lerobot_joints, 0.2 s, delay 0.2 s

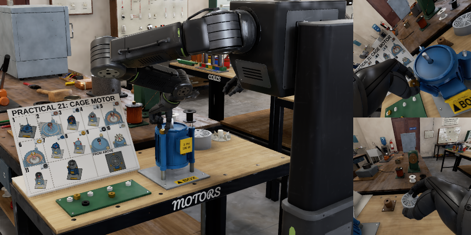R joints 40 70 -64 114 30 -27 102, 526 -224 1022, 23 67 -71, 95 -32 0, 35, tips 13 15 104, 20 63 105, 5 63 105, -8 34 56, -18 33 50. L joints 75 43 -111 121 25 -76 104, 455 131 951, 0 0 -100, -99 -13 0, 7, tips 13 -25 104, 15 -53 105, 6 -37 59, -8 -34 53, -18 -34 48. Torso joints 849. Base. Camera -796 942 1412, 79 -55 -27, -57 -82 -1
{"right_j1.pos": 40.0, "right_j2.pos": 69.7, "right_j3.pos": -64.1, "right_j4.pos": 113.8, "right_j5.pos": 30.3, "right_j6.pos": -27.2, "right_j7.pos": 102.5, "right_grip.pos": 43, "right_thumb_x.pos": 12.5, "right_thumb_y.pos": 15.5, "right_thumb_z.pos": 104.1, "right_index_x.pos": 19.5, "right_index_y.pos": 62.8, "right_index_z.pos": 105.1, "right_middle_x.pos": 5.3, "right_middle_y.pos": 62.6, "right_middle_z.pos": 105.2, "right_ring_x.pos": -8.1, "right_ring_y.pos": 33.6, "right_ring_z.pos": 55.5, "right_little_x.pos": -17.9, "right_little_y.pos": 32.7, "right_little_z.pos": 50.2, "left_j1.pos": 75.4, "left_j2.pos": 42.7, "left_j3.pos": -110.6, "left_j4.pos": 121.0, "left_j5.pos": 25.2, "left_j6.pos": -76.0, "left_j7.pos": 103.8, "left_grip.pos": 9, "left_thumb_x.pos": 13.0, "left_thumb_y.pos": -25.2, "left_thumb_z.pos": 104.2, "left_index_x.pos": 14.9, "left_index_y.pos": -52.8, "left_index_z.pos": 105.1, "left_middle_x.pos": 5.6, "left_middle_y.pos": -37.2, "left_middle_z.pos": 58.7, "left_ring_x.pos": -8.0, "left_ring_y.pos": -33.8, "left_ring_z.pos": 53.1, "left_little_x.pos": -18.2, "left_little_y.pos": -34.2, "left_little_z.pos": 47.7, "t1.pos": 848.5, "forward.pos": 0.0, "left.pos": 0.0, "turn_left.pos": 0.0}

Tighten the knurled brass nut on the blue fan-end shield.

{"right_j1.pos": 40.1, "right_j2.pos": 69.7, "right_j3.pos": -64.1, "right_j4.pos": 113.8, "right_j5.pos": 30.4, "right_j6.pos": -27.2, "right_j7.pos": 102.4, "right_grip.pos": 43, "right_thumb_x.pos": 12.5, "right_thumb_y.pos": 15.7, "right_thumb_z.pos": 104.1, "right_index_x.pos": 19.5, "right_index_y.pos": 62.8, "right_index_z.pos": 105.1, "right_middle_x.pos": 5.2, "right_middle_y.pos": 61.7, "right_middle_z.pos": 105.5, "right_ring_x.pos": -8.1, "right_ring_y.pos": 33.7, "right_ring_z.pos": 55.5, "right_little_x.pos": -17.4, "right_little_y.pos": 32.7, "right_little_z.pos": 49.7, "left_j1.pos": 75.5, "left_j2.pos": 42.8, "left_j3.pos": -110.7, "left_j4.pos": 121.0, "left_j5.pos": 25.2, "left_j6.pos": -75.9, "left_j7.pos": 103.7, "left_grip.pos": 18, "left_thumb_x.pos": 12.3, "left_thumb_y.pos": -19.8, "left_thumb_z.pos": 104.3, "left_index_x.pos": 12.8, "left_index_y.pos": -57.7, "left_index_z.pos": 104.8, "left_middle_x.pos": 5.5, "left_middle_y.pos": -37.3, "left_middle_z.pos": 58.4, "left_ring_x.pos": -8.0, "left_ring_y.pos": -33.9, "left_ring_z.pos": 52.7, "left_little_x.pos": -18.0, "left_little_y.pos": -34.2, "left_little_z.pos": 47.3, "t1.pos": 848.5, "forward.pos": 0.0, "left.pos": 0.2, "turn_left.pos": 0.0}
